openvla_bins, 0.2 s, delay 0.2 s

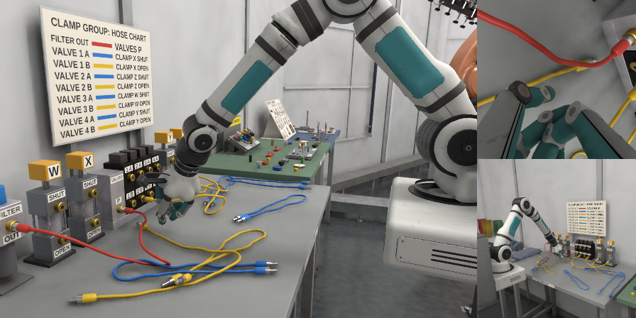R -182 145 911, -39 80 45, 33 -34 88, 24, tips 0 -16 147, -20 7 93, 16 21 146, -11 14 147, 12 4 124. Base. Camera 393, 1 -98 -22

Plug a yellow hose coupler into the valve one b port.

129 135 125 128 132 128 38 128 128 128 128 128 128 128 128 128 128 128 128 128 128 128 128 128 128
